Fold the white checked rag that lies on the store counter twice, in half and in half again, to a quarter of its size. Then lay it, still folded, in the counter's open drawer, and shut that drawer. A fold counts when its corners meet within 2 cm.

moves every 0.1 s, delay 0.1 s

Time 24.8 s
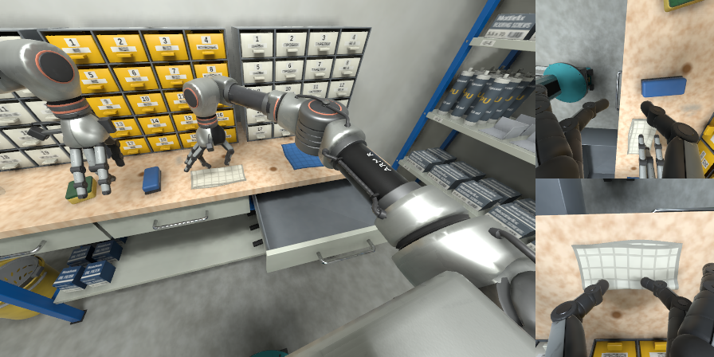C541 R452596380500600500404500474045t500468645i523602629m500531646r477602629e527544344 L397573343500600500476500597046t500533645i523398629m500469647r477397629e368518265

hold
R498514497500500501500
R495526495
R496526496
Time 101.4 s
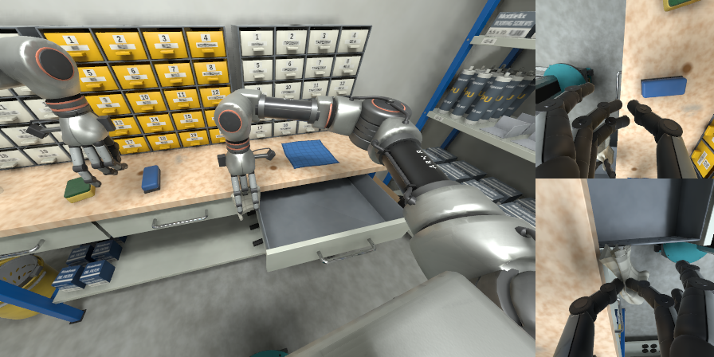C541 R480599350501600500524500403001t500490645i523578645m500508647r477578645e562545350 L397572344500600500476500597007t500513645i523449647m500489647r477502639e371513265

R491507535
R491505535
R491503534
R492502533
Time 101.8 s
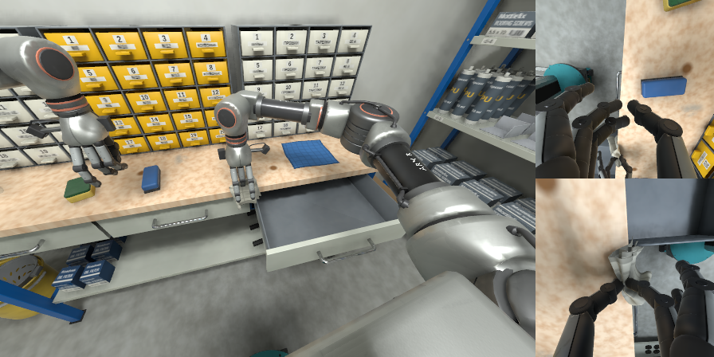C541 R476602365501600499524499403001t500490645i523578645m500508647r477578645e557548350 L397572344500600500476500597007t500513645i523449647m500489647r477502639e371513265

R492501533
R492501533
R491502532
R493501526
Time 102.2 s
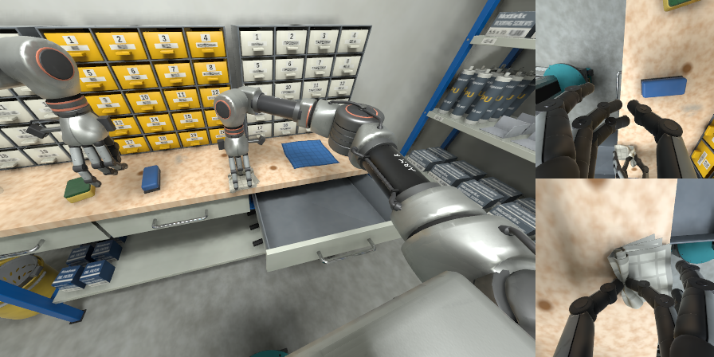C541 R472603380501600499524499403001t500490645i523578645m500508647r477578645e549548350 L397572344500600500476500597007t500513645i523449647m500489647r477502639e371513265

R497500513
hold
R500500500
hold
